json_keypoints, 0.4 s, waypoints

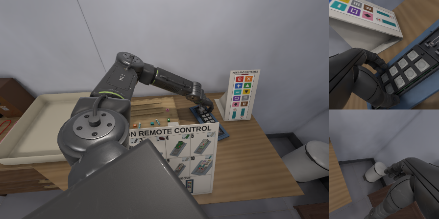R 505 -161 380, 0 0 -100, 100 0 0, 81, tips 13 -10 103, 18 89 104, 3 89 105, -11 90 102, -24 88 86. L 558 298 32, -1 1 -100, -96 27 1, 53, tips 12 -7 105, 21 -72 105, 5 -72 105, -8 -35 47, -18 -35 43. Base. Head 53 49. Camera 101 62 599, 39 52 -76, 80 -61 0
{"right": {"points": [505.5, -160.6, 499.6, 455.0, -160.5, 379.7, 555.6, -160.7, 379.5], "thumb": [12.5, -10.3, 103.3], "index": [17.8, 89.0, 104.3], "middle": [3.3, 89.5, 105.3], "ring": [-10.6, 89.9, 102.2], "little": [-23.7, 87.8, 85.8]}, "left": {"points": [559.0, 297.4, 152.2, 523.2, 307.9, 32.5, 593.2, 288.6, 32.0], "thumb": [12.4, -6.5, 104.6], "index": [20.5, -71.7, 105.4], "middle": [5.1, -71.8, 105.3], "ring": [-8.4, -34.8, 47.4], "little": [-18.4, -35.3, 43.1]}, "base": [0.0, 0.0, 0.000], "head": [0.920, 0.861]}

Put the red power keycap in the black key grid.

{"right": {"points": [505.8, -160.7, 499.4, 455.2, -160.7, 379.6, 555.8, -160.8, 379.3]}, "left": {"points": [559.3, 297.1, 159.3, 521.0, 308.3, 39.6, 596.2, 287.6, 39.0], "thumb": [12.4, -4.0, 104.5], "index": [20.5, -74.8, 105.4], "middle": [5.1, -74.9, 105.2], "ring": [-8.3, -34.9, 53.4], "little": [-17.5, -32.2, 48.6]}, "base": [0.0, 0.3, 0.000]}
